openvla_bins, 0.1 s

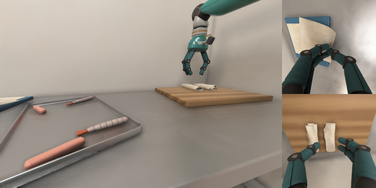R 250 -103 510, 0 98 21, -98 4 -21, 47, tips 0 -33 145, 12 31 146, -12 31 147. L -432 27 231, -9 84 53, 26 53 -81, 0, tips 0 3 145, 12 -8 147, -12 -5 146. Base. Head -18 12. Camera 956, 0 -98 -21

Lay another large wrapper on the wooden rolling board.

128 128 128 128 128 128 96 128 128 128 128 128 128 128 128 128 128 123 127 128 128 128 0 128 128 128 128 128 128 128 128 128 128 128 128 128 128
